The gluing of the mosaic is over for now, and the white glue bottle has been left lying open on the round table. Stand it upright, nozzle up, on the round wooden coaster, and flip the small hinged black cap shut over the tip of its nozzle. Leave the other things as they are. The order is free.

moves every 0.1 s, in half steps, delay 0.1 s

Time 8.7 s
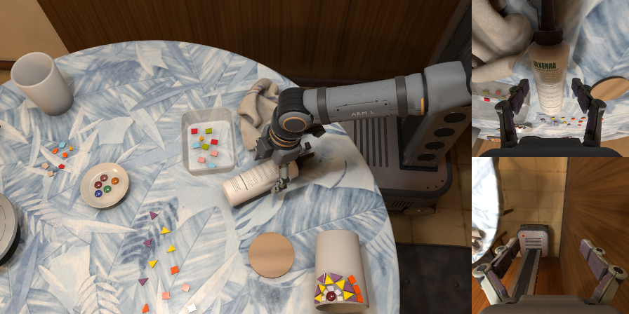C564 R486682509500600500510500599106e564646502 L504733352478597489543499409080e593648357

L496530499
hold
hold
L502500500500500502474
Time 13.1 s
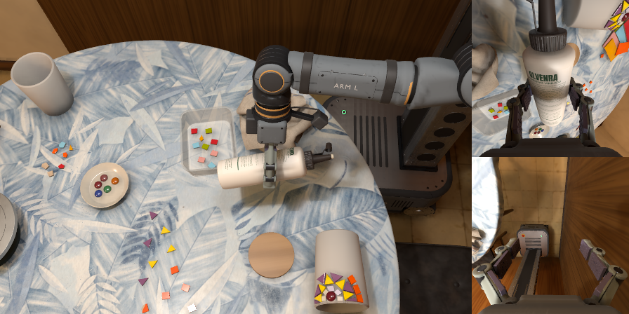C564 R486682509501600500510500599106e564646502 L505705341497592461493461408059e588646353

L502464467469538475500
L502468467469538473500
L502470467469538473500
L500472467469538473500
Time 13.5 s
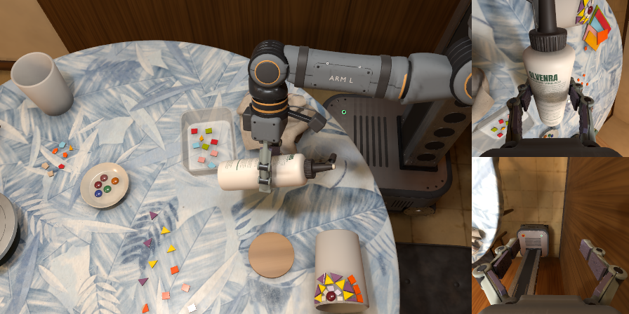C564 R486682509501600500510500599106e564646502 L505701336500585448470450419059e586648356

L500474469471538475500
L500478467471538475500
L502482467471538475500
L502484467469538475500
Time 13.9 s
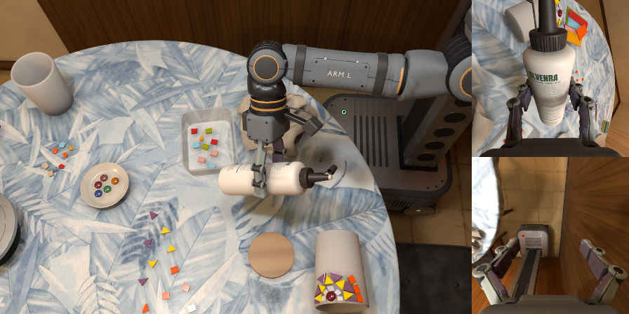C564 R486682509501600500510500599106e564646502 L505698331499576436448445435059e586649358

L504486467469538475500
L502488467469538475500
L502490467469538473500
L500492467471538473500
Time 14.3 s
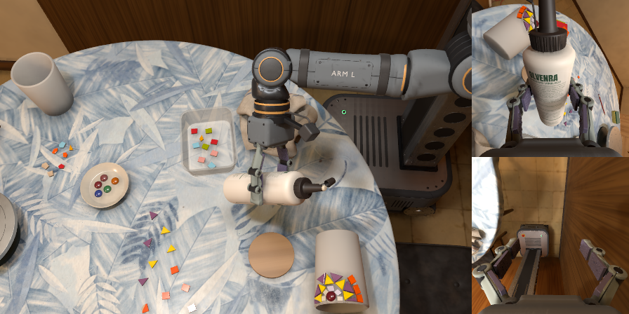C564 R486682509501600500510500599106e564646502 L505697326495566425429445456059e588650360

L500496469471538473500
L500498469471538475500
L501500471471538475500
L501502471471540475500
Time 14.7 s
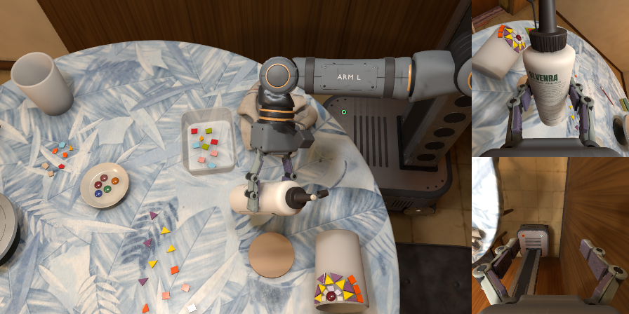C564 R486682509501600500510500599106e564646502 L504697321488555417415451479059e590650361

L501502471471540475500
L501504471471540475500
L499506474471538473500
L500510476471538473500
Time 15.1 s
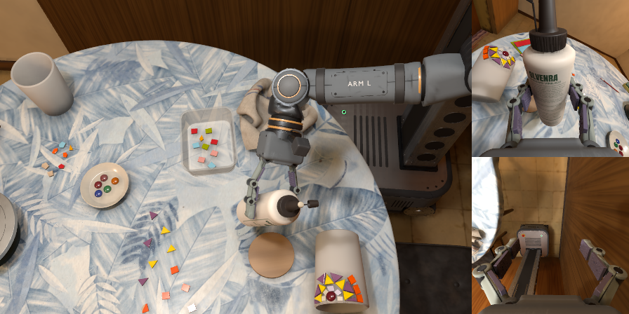C564 R486682509501600500510500599106e564646502 L504698316477544413408462504059e594650360

L500512478471538473500
L500512480471538475500
L501512482471538475500
L501514484473536476500
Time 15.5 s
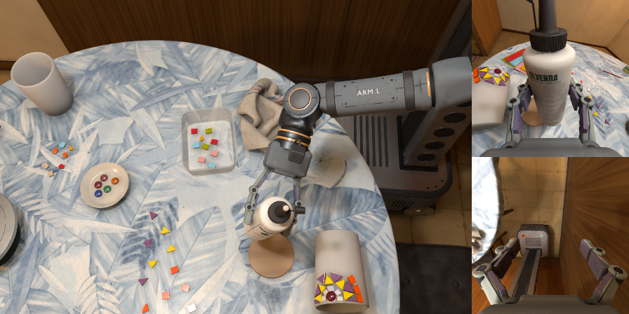C564 R486682509501600500510500599106e564646502 L503700312466535413406477527059e597649360

L501514486476534478500
L502516487478528480500
L502516489481524483500
L502518489485518486500
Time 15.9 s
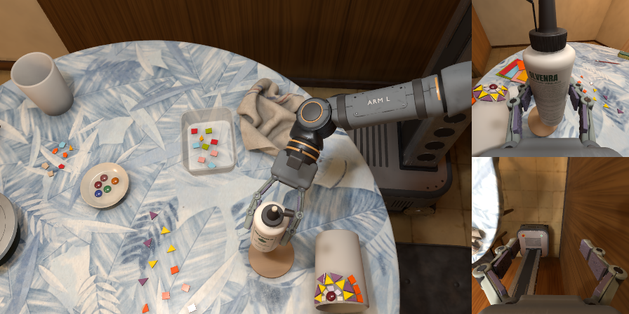C564 R486682509501600500510500599106e564646502 L503703310455528415411493545059e600648358

L504520491490514490500
L502520491
L503520493
L503520495498502500500
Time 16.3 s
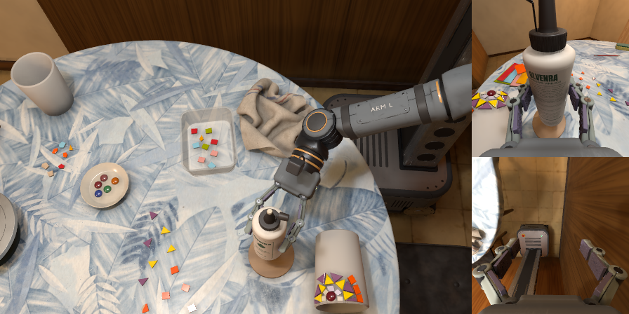C564 R486682509501600500510500599106e564646502 L503707308450526417414500551059e600648358

L504520497
L504520499
L504518501
L504514501
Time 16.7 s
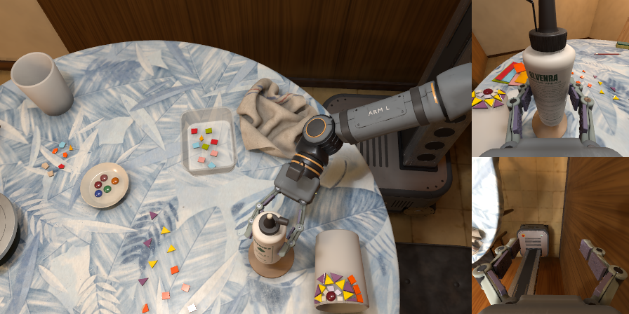C564 R486682509501600500510500599106e564646502 L503710307450525417415500552059e599649359

hold
hold
hold
hold
hold
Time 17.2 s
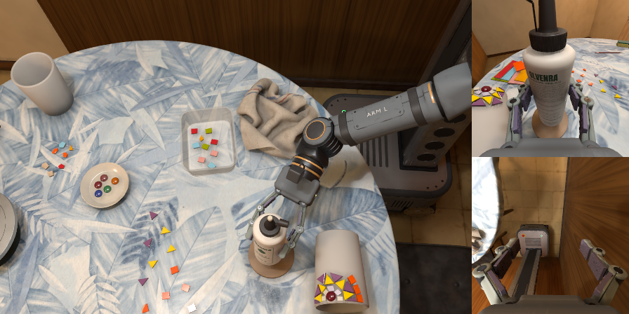C564 R486682509501600500510500599106e564646502 L503712307450526417414500552059e597650360

L502500502
L502506502
L505514503
L505520503
L505522503
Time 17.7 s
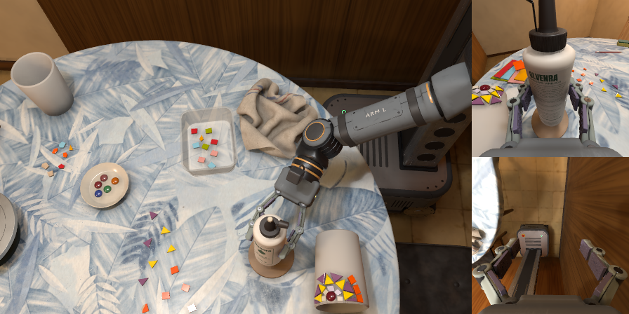C564 R486682509501600500510500599106e564646502 L503714307450526417414500552059e597650361

L503524504
L503522506
L503518506
L503510504
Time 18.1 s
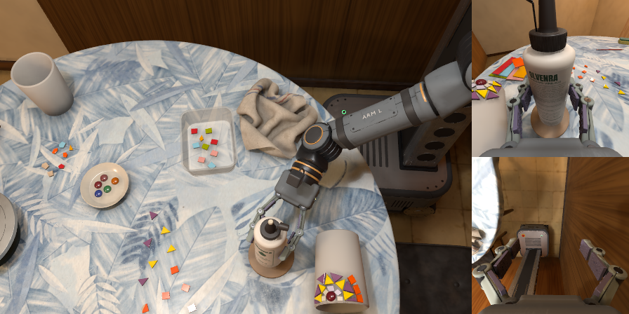C564 R486682509501600500510500599106e564646502 L504718307450525417414500552059e594651363

L503508504
hold
hold
hold
L504508501
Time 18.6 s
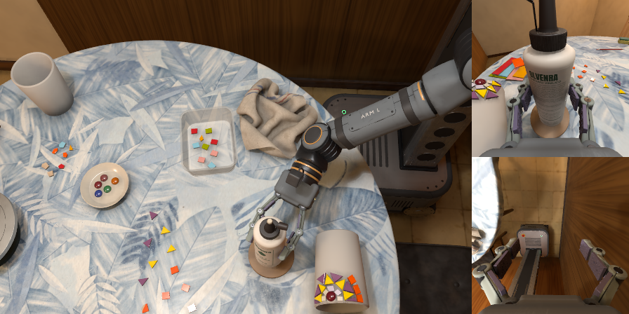C564 R487682510500600500510500599106e564646502 L503718307450525417415501552059e593651364

hold
L504506501
L504500501
L502496502502500500521
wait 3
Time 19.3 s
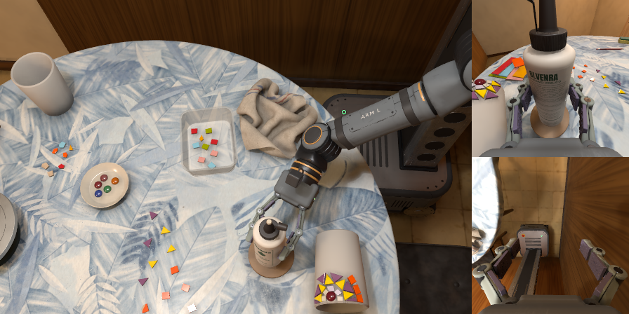C564 R486682509501600500510500599106e564646502 L503718307450525417415501552060e594651363

L505494503
hold
hold
hold
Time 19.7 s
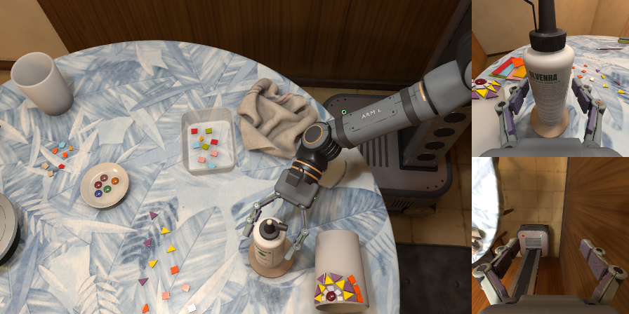C564 R486681510501600500510500599106e564646502 L504717308450526417415501552081e594651363

hold
hold
L502492500
L502486500498498502500
L502476500494496503500
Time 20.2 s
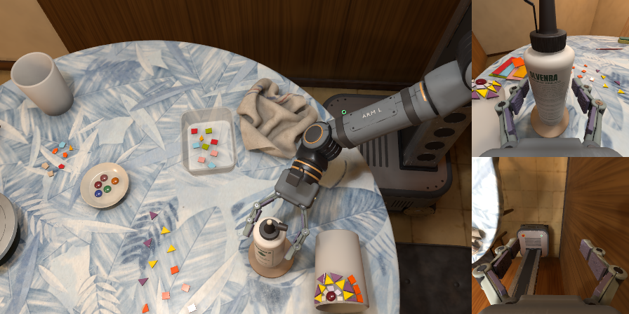C564 R486682509501600500510500599106e564646502 L504717307450526417415501552081e594651363

L500464502491496506500
L500452502487494506500
L501442504483494509500
L501434504481492510500
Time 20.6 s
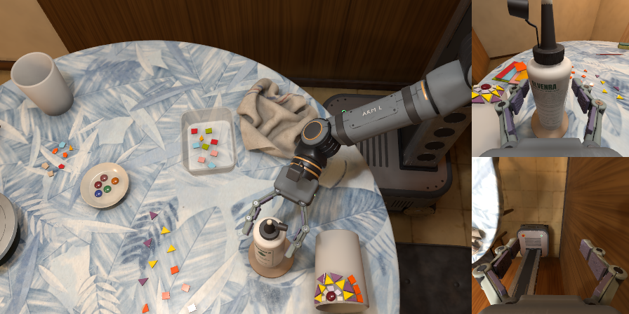C564 R486682509501600500510500599106e564646502 L503712307451521415413501550081e595651363

L503430504479492510500
L502428502479490510500
L502428502482492512500
L502436502483492509500
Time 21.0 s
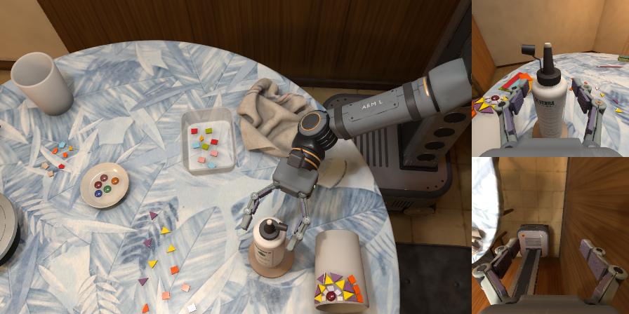C564 R486682509501600500510500599106e564646502 L503703308454510412411501546080e596651363

L502444502485494509500
L504456501487494506500
L504468501
hold
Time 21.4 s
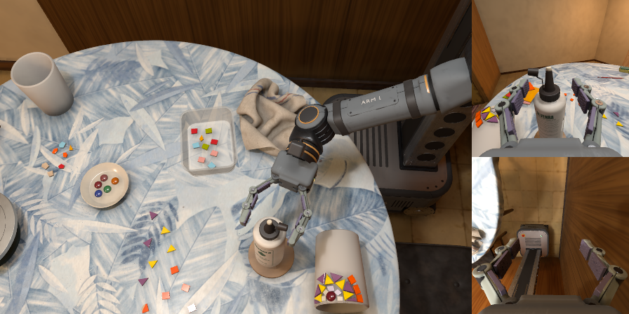C564 R486682509501600500510500599106e564646502 L503695308457502410410501543081e597650362

L502488502496498503500
L502494502
hold
hold
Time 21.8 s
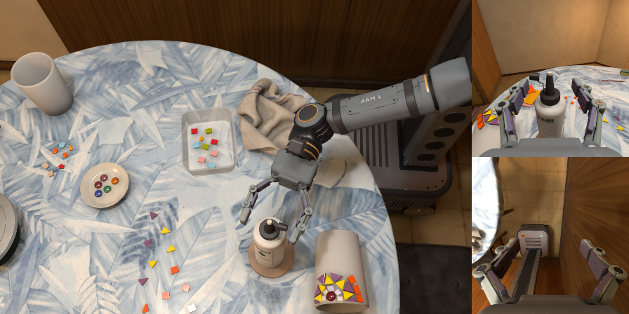C564 R486682509501600500510500599106e564646502 L504693308458500409409501542081e597651362

hold
L503498506500500500487
L503498507500500500474
L504496509
L504494509
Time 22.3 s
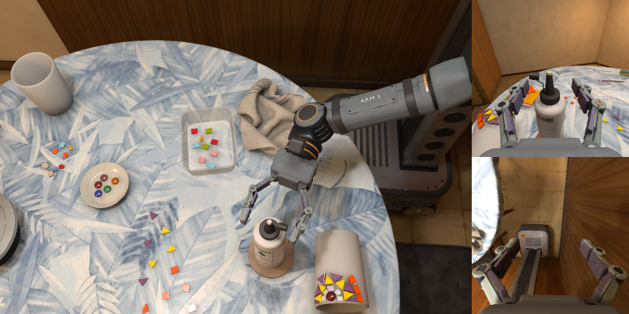C564 R486682509501600500510500599106e564646502 L504693308458500409409500542080e597651363

L503490506
L505488503
L504484501
L502482502500500500496
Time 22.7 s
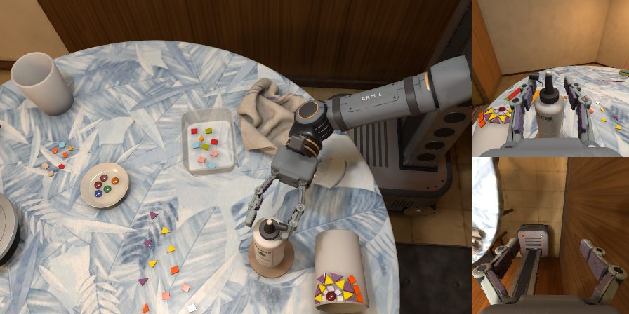C564 R486682509501600500510500599106e564646502 L504692309458500409409500542055e598651363

L500480502
L500480502500500500492
L500480502
L503482504500500500495
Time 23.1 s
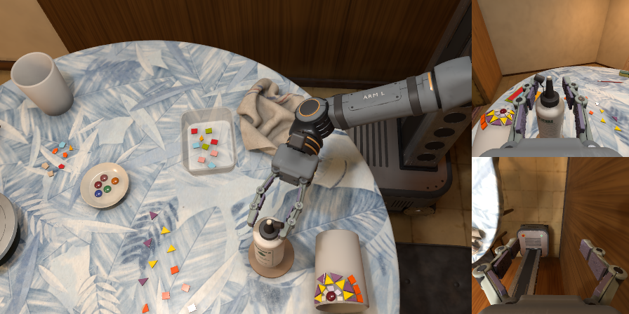C564 R486682509501600500510500599106e564646502 L504690309458500409409501542046e599650362

L502482502
L502484502498500500496
L502486500
L502488500498500500496
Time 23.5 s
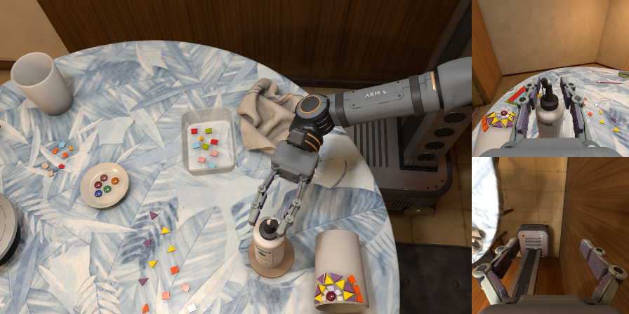C564 R486682509501600500510500599106e564646502 L504688309458500409409501542036e600650361

L502488500
L502488502500500500496
L502490502
hold
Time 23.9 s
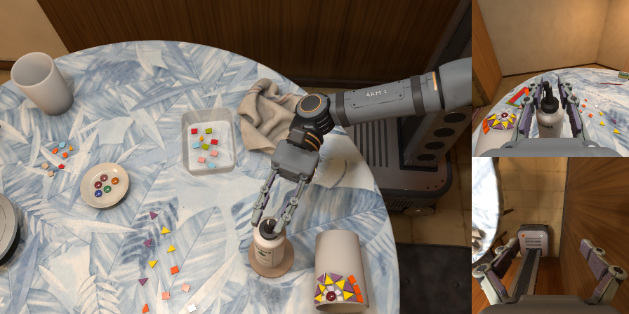C564 R486682509501600500510500599106e564646502 L504686309458500409409501542026e600649360

hold
hold
L504496501500500502496
L504496501500500502492
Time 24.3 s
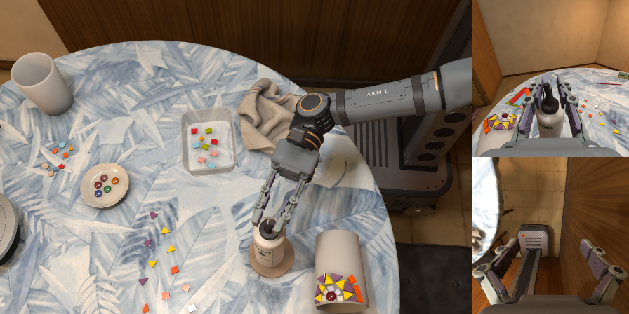C564 R486682509501600500510500599106e564646502 L504686309458500409409501542027e600649360

L506496499
L504496499500500500500
L504496499
hold
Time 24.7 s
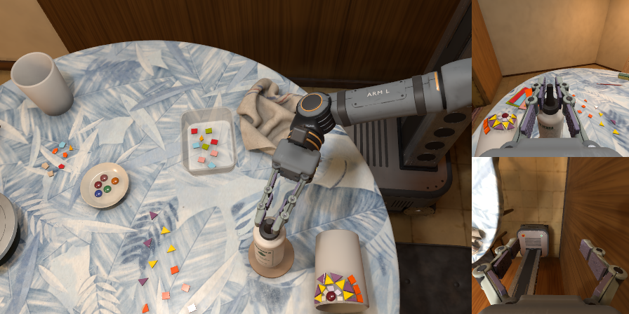C564 R486682509501600500510500599106e564646502 L504685309458500409409500542019e601649359

hold
L502498502500500500496
hold
hold
hold
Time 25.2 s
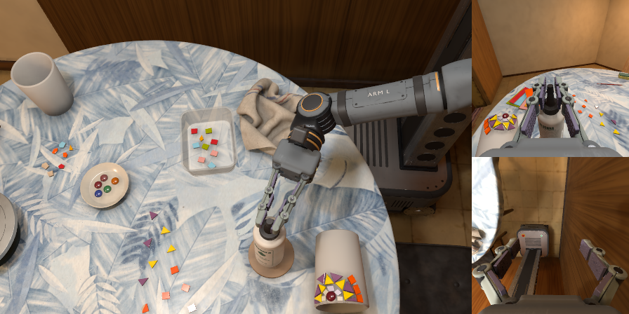C564 R486682509501600500510500599106e564646502 L504685309458500409409501542014e601649359

L502498502500500500495
hold
hold
L502498502
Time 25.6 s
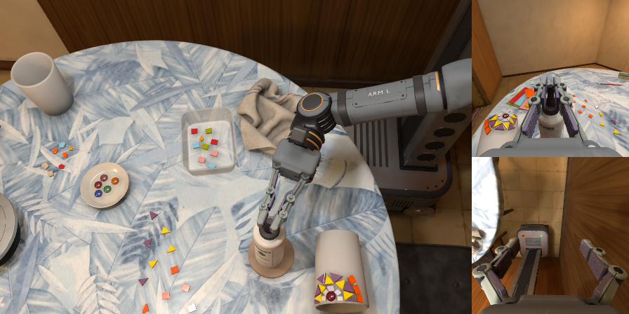C564 R486682510501600500510500599106e564646502 L504685309458500409409501542011e601649359

hold
hold
L502498502500500500519
hold
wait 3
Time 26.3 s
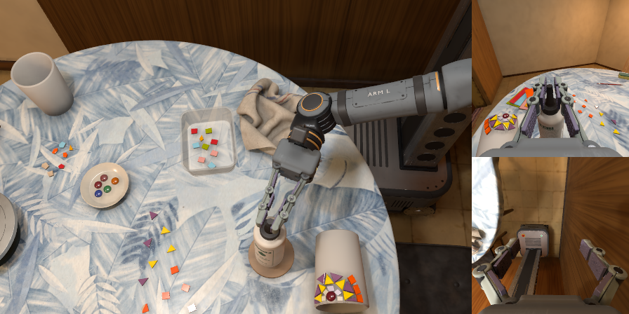C564 R486682509501600500510500599106e564646502 L504685309458500409409501542021e601649359

hold
hold
L502494502
L502490502
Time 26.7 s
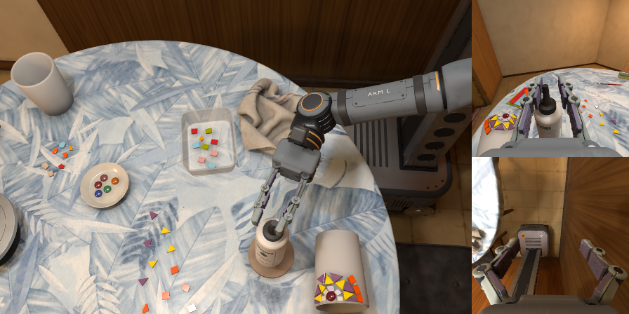C564 R486682510501600500510500599106e564646502 L504685309458500409409501542030e601649359

L502484502
L502478500
L502478500
L502478500
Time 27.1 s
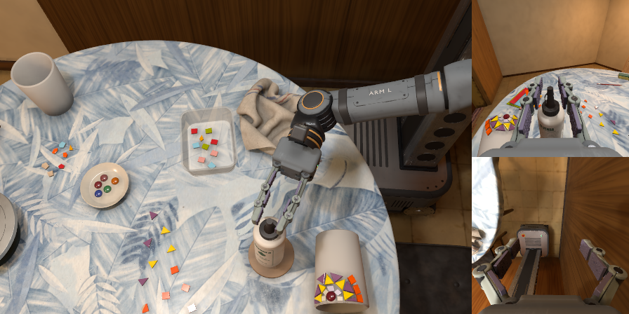C564 R486682509501600500510500599106e564646502 L504683309458500409409501542031e601648359

hold
L502490502
hold
hold
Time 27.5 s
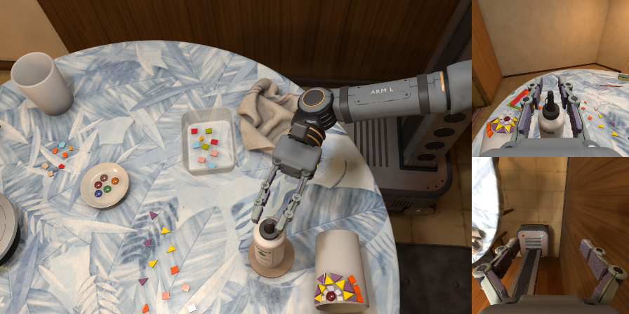C564 R486682509501600500510500599106e564646502 L504681309458500409409501542031e602648357

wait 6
L505496505500500500503
L508492513500500500514
L512486522
L518478533500500500529
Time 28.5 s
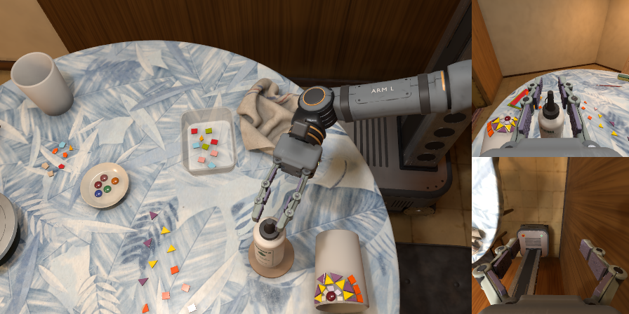C564 R486682509501600500510500599106e564646502 L505681310458500409409501542034e602648357

L523470545
L526462552500500502522
L529458560
L530456564498500502525
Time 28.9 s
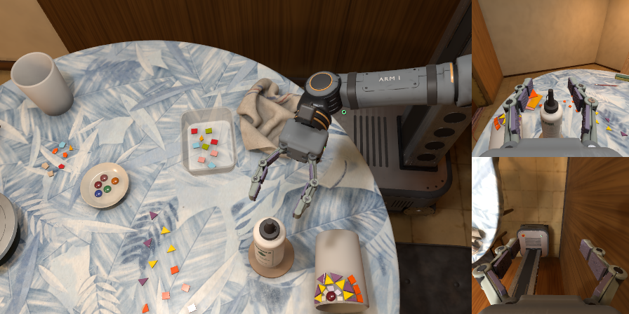C564 R486682509501600500510500599106e564646502 L508677316458501409409501542074e606648359

L530456564498500500500
L530458564498500500517
L529462558
L525464548498500500507
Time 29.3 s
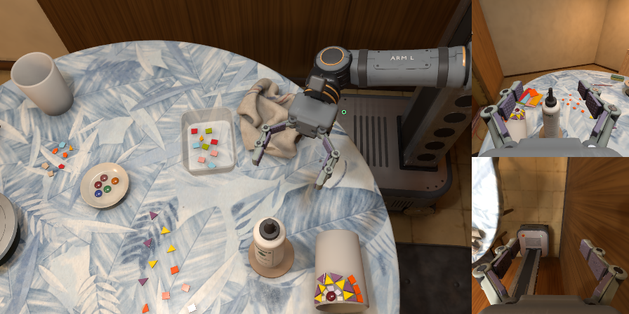C564 R486682510501600500510500599106e564646502 L512671326457500410410501543103e612648364

L521470537
L515476526
hold
hold
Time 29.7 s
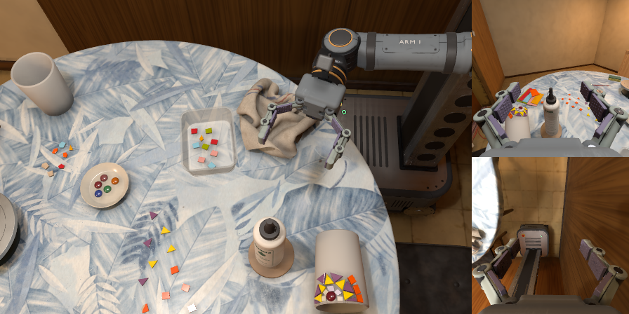C564 R486682510501600500510500599106e564646502 L515667331458500409409501542106e616648370

hold
hold
hold
hold
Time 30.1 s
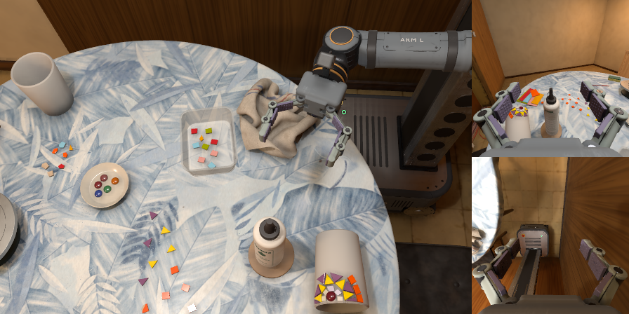C564 R486682510501600500510500599106e564646502 L515667332457500409409501543106e617648370

hold
hold
hold
hold
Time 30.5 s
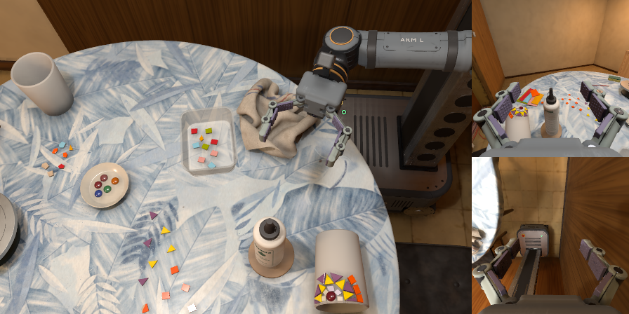C564 R486682510501600500510500599106e564646502 L515667332457500409409501543106e617648370

done
